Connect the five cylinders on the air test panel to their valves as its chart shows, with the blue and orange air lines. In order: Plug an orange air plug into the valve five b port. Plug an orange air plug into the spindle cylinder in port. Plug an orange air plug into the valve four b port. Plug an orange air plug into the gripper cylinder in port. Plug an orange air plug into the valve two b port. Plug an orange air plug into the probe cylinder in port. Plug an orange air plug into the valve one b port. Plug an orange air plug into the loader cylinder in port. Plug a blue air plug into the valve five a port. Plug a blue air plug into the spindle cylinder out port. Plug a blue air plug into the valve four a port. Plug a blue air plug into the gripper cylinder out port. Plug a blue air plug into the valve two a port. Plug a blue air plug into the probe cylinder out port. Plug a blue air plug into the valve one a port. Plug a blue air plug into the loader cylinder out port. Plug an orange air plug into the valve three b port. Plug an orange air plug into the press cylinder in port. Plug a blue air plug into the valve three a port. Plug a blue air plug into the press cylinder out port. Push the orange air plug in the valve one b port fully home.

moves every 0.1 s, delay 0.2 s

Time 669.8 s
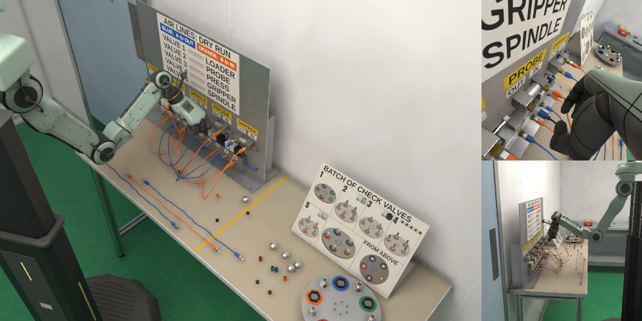C544 R458815619508597522581507442006t522538629i524575631m508552589r487548580e370798565

R477507487501482500500
R477509487501483500500
R478511488501483500500
R479513488502483500500
R480514488502483500500
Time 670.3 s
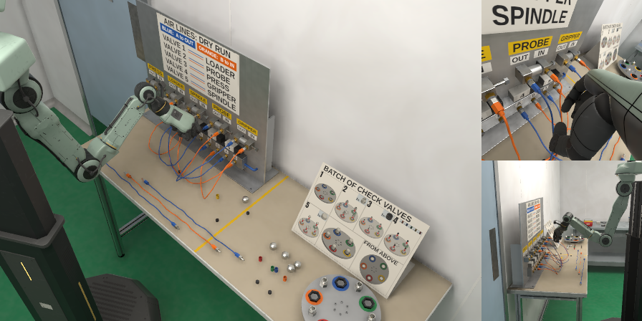C544 R445818612501597525596506472011t522535629i524578631m508553589r487548580e357805550

R480516489502482500500
R481517490502482500500
R482518490501483500500
R483519490501483500500
R483520490502483500500
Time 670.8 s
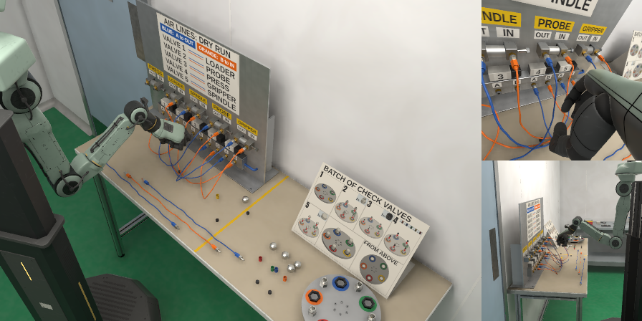C544 R433826606492596527600506506011t522535629i524578631m508553589r487548580e343807537

R483519491502483500500
R482519491502483500500
R483520491502483501500
R483520491502483501500
R483519490501483501500
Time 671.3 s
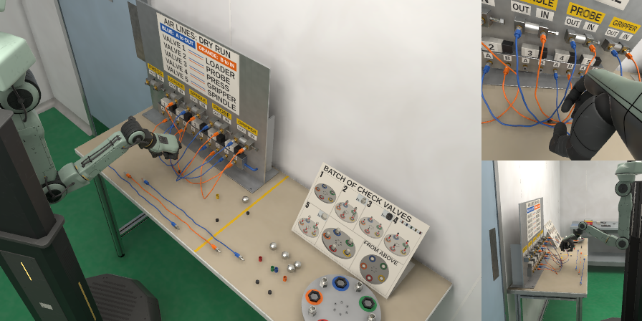C544 R423837600484595525592505539011t522535629i524578631m508553589r487548580e333807531

R483519491501483501500
R482520491501482501500
R483520491501482501500
R484518492501484501500
R486515493501487501500
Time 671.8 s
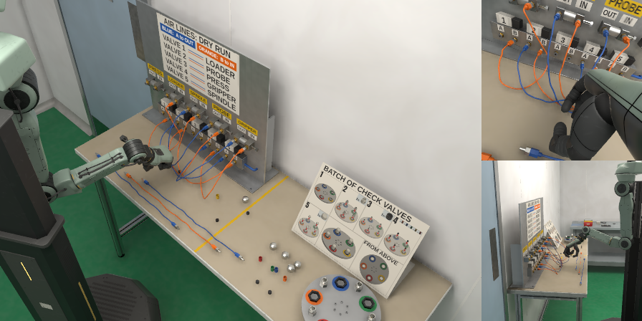C544 R413848595475595520573505568011t522535629i524578631m508553589r487548580e328806530

R489512494501490501500
R490511495500493501500
R493508496
R496504498500499500500
hold
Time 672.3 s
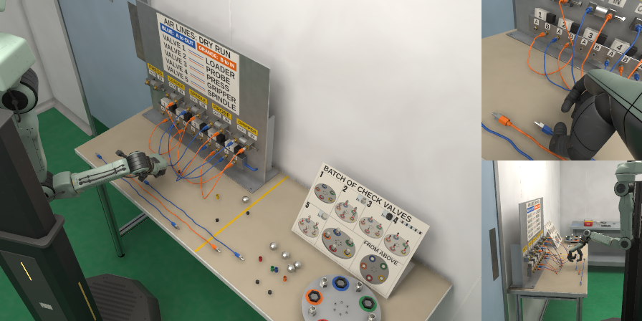C544 R406856591470594516558505581011t522535629i524578631m508553589r487548580e327806531

hold
hold
R501502500
R500508500e501508500
R500514500e500516500
R500515500e500518500
